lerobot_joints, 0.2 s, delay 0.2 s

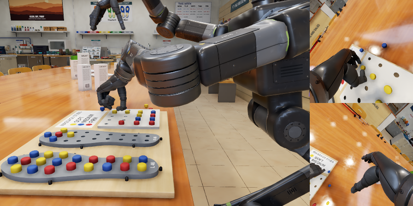R joints 112 27 -64 86 -113 102 -129, 582 -118 323, 0 0 -100, 100 0 0, 96, tips 15 -12 123, 21 106 124, 4 106 125, -13 107 122, -28 104 102. L joints 81 30 -78 105 48 -72 50, 534 27 26, 0 0 -100, -90 44 0, 11, tips 17 -29 106, 17 -66 107, 6 -43 74, -10 -40 66, -21 -39 59. Torso joints 180. Camera 346 770 230, 6 -97 -22, -100 -6 1
{"right_j1.pos": 112.3, "right_j2.pos": 26.7, "right_j3.pos": -63.8, "right_j4.pos": 85.7, "right_j5.pos": -113.1, "right_j6.pos": 102.1, "right_j7.pos": -128.5, "right_grip.pos": 100, "right_thumb_x.pos": 14.9, "right_thumb_y.pos": -11.9, "right_thumb_z.pos": 123.1, "right_index_x.pos": 21.1, "right_index_y.pos": 105.6, "right_index_z.pos": 124.2, "right_middle_x.pos": 3.9, "right_middle_y.pos": 106.2, "right_middle_z.pos": 125.3, "right_ring_x.pos": -12.6, "right_ring_y.pos": 106.7, "right_ring_z.pos": 121.6, "right_little_x.pos": -28.2, "right_little_y.pos": 104.3, "right_little_z.pos": 102.2, "left_j1.pos": 81.2, "left_j2.pos": 29.7, "left_j3.pos": -77.6, "left_j4.pos": 105.3, "left_j5.pos": 47.8, "left_j6.pos": -71.9, "left_j7.pos": 49.5, "left_grip.pos": 11, "left_thumb_x.pos": 17.2, "left_thumb_y.pos": -28.6, "left_thumb_z.pos": 106.2, "left_index_x.pos": 17.4, "left_index_y.pos": -65.8, "left_index_z.pos": 107.3, "left_middle_x.pos": 6.5, "left_middle_y.pos": -43.4, "left_middle_z.pos": 74.2, "left_ring_x.pos": -10.1, "left_ring_y.pos": -40.4, "left_ring_z.pos": 65.9, "left_little_x.pos": -21.3, "left_little_y.pos": -39.4, "left_little_z.pos": 59.5, "t1.pos": 179.7}

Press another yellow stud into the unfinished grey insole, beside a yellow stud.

{"right_j1.pos": 112.3, "right_j2.pos": 26.7, "right_j3.pos": -63.8, "right_j4.pos": 85.7, "right_j5.pos": -113.1, "right_j6.pos": 102.1, "right_j7.pos": -128.5, "right_grip.pos": 100, "right_thumb_x.pos": 14.9, "right_thumb_y.pos": -11.9, "right_thumb_z.pos": 123.1, "right_index_x.pos": 21.1, "right_index_y.pos": 105.6, "right_index_z.pos": 124.3, "right_middle_x.pos": 3.9, "right_middle_y.pos": 106.2, "right_middle_z.pos": 125.3, "right_ring_x.pos": -12.6, "right_ring_y.pos": 106.7, "right_ring_z.pos": 121.6, "right_little_x.pos": -28.2, "right_little_y.pos": 104.3, "right_little_z.pos": 102.2, "left_j1.pos": 80.3, "left_j2.pos": 29.8, "left_j3.pos": -78.0, "left_j4.pos": 105.0, "left_j5.pos": 46.9, "left_j6.pos": -71.1, "left_j7.pos": 49.5, "left_grip.pos": 11, "left_thumb_x.pos": 17.0, "left_thumb_y.pos": -28.7, "left_thumb_z.pos": 106.2, "left_index_x.pos": 17.0, "left_index_y.pos": -65.8, "left_index_z.pos": 107.2, "left_middle_x.pos": 6.4, "left_middle_y.pos": -43.9, "left_middle_z.pos": 73.5, "left_ring_x.pos": -10.1, "left_ring_y.pos": -40.5, "left_ring_z.pos": 65.6, "left_little_x.pos": -21.2, "left_little_y.pos": -39.4, "left_little_z.pos": 59.5, "t1.pos": 179.7}
